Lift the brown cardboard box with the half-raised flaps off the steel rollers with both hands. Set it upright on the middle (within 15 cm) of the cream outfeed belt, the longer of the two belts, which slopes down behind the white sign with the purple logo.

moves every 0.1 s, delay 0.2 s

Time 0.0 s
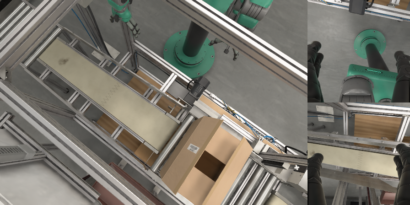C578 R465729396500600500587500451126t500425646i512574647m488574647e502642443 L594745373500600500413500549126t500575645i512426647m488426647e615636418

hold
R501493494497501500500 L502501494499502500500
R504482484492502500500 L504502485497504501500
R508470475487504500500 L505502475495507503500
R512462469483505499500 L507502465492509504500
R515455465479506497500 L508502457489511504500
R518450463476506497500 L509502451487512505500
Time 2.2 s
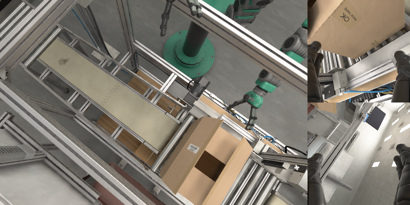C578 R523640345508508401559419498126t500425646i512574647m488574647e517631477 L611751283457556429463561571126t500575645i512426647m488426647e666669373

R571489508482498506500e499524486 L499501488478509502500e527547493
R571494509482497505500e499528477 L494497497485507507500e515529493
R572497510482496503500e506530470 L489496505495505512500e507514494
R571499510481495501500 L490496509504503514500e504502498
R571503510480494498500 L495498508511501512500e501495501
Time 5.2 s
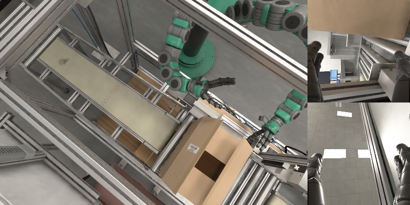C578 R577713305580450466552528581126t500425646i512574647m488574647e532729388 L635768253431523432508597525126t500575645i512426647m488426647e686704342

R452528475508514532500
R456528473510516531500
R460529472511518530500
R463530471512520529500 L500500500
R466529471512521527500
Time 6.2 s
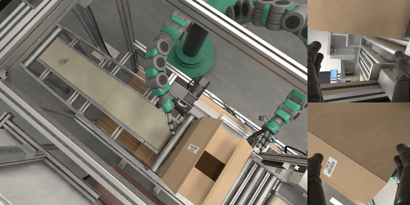C578 R532747275543550425547559566126t500425646i512574647m488574647e525723386 L635768253431523432508597525126t500575645i512426647m488426647e686703342

R492513488500513512500
R497507493499507507500
hold
hold
R501501500500501500500
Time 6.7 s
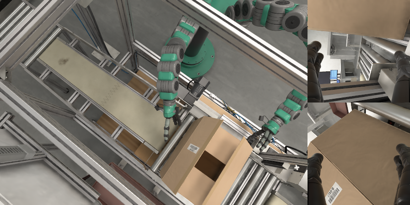C578 R526754268513557419546569556126t500425646i512574647m488574647e537730382 L635768253430523432508597525126t500575645i512426647m488426647e686703342

hold
hold
R503500498 L493500491
R507501496 L486500480
R510502494 L479500471
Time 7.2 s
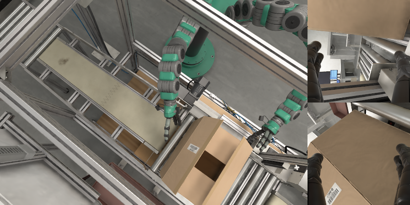C578 R526754268512557419546569556126t500425646i512574647m488574647e538730383 L635768253431523432508597525126t500575645i512426647m488426647e686703342

R513503492 L475501467
R514504491 L473500466
R514503490 L475499467
R514503491 L478500474
R515503492 L482501482
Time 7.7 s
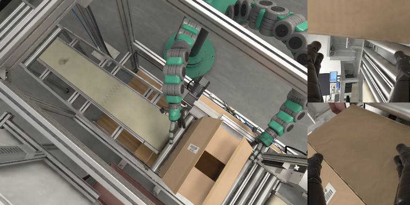C578 R532756264512557419547569556126t500425646i512574647m488574647e541731380 L623767236430523433508597525126t500575645i512426647m488426647e673706329

R511502493 L487499491
R510501493 L489499498
R510501492 L490499503
R511502491 L490500505
R510502491500500500500 L491500504
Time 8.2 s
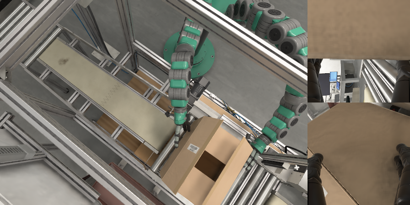C578 R539757260512557419547569556126t500425646i512574647m488574647e545730377 L615768230430523432508597525126t500575645i512426647m488426647e664708323

R513502491 L490500504
Rm500497501 L490501504
Rm500496502
Rm500495502
hold
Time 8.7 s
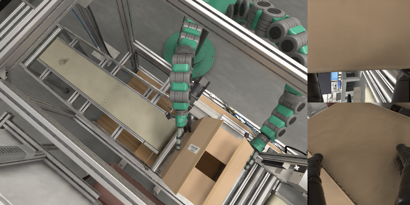C578 R540757258513560421543569559126t500425646i512574647m488577645e544728374 L614768231432523431509597524126t500576645i512426647m488426647e664707325

R511502495m500495503 L491501503
R511499495m500494503 L491497503
R511494495498504496500 L490493503t500499501
R510487496m500492503 L490486504501502502500t500498501
R509480497498504496500 L488481505
R505473500499505496500m500489504 L485474507501502502500t500495502i500497499
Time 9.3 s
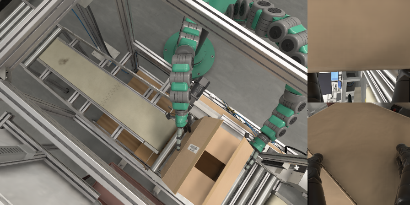C578 R539756258513560421543569559126t500425646i512574647m488578645e543727374 L614766231432523431509597523126t500577645i512427647m488426647e663706325

R501469502500506495500m500487505 L481469509
R499476503501506495500m500485506e501484502 L480474510t500494502i500496499
R499486503501505495500m500485506e500501500 L480486510i500496498
R504494500m500486505e503507500 L484495508t500494502
R508498497m500487505
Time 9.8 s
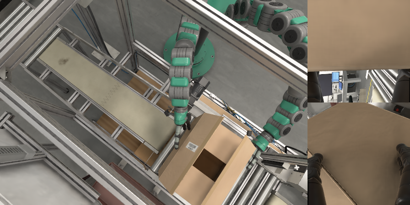C578 R536743261511563423544567560126t500425645i512574647m488578645e541717374 L610753233431524432510597524126t500577645i512427647m488426647e661695329

Rm500487504 Lt500495502
Li500498499
hold
hold
Li500499500
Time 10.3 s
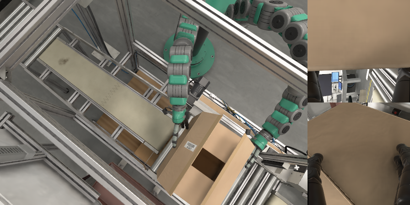C578 R534742262510564424544566561126t500425646i512574647m488572647e538717374 L608752234431524432510596525126t500575645i512425646m488426647e660693330

R508501498499505495500m500492503 L487499506
R500502504500506495500m500493503 L479498512499501502500
R490502510502506495500m500494502 L470497518498501501500e493499512
R482503515504507496500 L462497524498501501500i500499500
R475502520505507496500m500495502 L456499529499501501500i500499500
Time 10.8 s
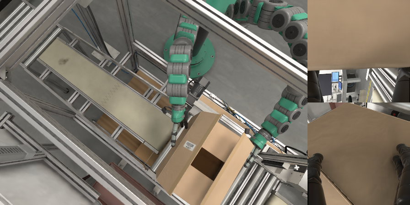C578 R531742264509565424546565561126t500425646i512574647m488571648e538717375 L606751236431524431509597524126t500575645i512425646m488426647e659693331

R470503524506508496500m500496501 L451499533499501501500t500496502
R467505525507508495500e479505507 L449499535498502501500i500501500
R466507526508508495500m500496501e476505506 L449501535
R466507526507508495500m500497501e479500508 L449502535498502501500
R466509526507507495500m500498501e481496510 L448503536498503501500e490517513
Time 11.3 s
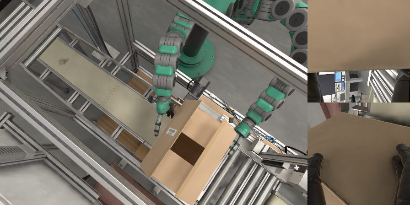C578 R512744277504574433550556566126t500425646i512574647m488571648e528718378 L587750250432522430511597521126t500575646i512426647m488426647e655692340

R466511526507506495500m500499501e480496510 L448505536498503501500e482510507
R466513525506506495500m500500501e480497510 L448506536498502500500e473502501
R468515525506506495500m500501500e480499511 L450508535e466498499
R468516526506506495500e480500511 L451511536499502500500
R469517525505505495500m500501499e479500511 L452511535499503500500
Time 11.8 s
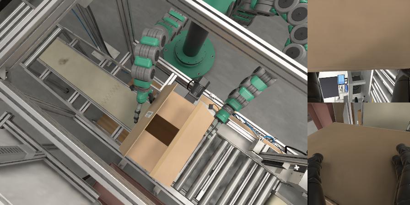C578 R489750293501583445555546570126t500425646i512574647m488571648e513718383 L564752266432521430513598517126t500576646i512426647m488426647e648696346

R467518525505506494500m500502499e478500511 L451513535500504500500
R468519524505506494500e478500510 L452513532500508500500
R469519524504505495500m500502499e478500510 L453513532501513501500
R472516521504505495500m500502500 L456512530502516502500t500496501
R476514519503505495500 L459511526502518502500i500499500
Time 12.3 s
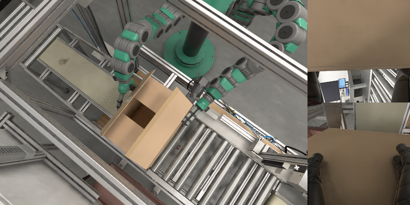C578 R466759309502589455558536573126t500425646i512574647m488572647e498719390 L541757282430523433517597516126t500575646i512426646m488426647e629694346

R479512517502504495500m500502500 L461511524503519502500e481509488
R478512516 L461511524503519502500t500494502
R474514519501505496500e483501511 L458513529503517501500i500498499
R471516522e481501513 L454514532502513501500
R469517524500505496500e479504516 L451515535501509501500
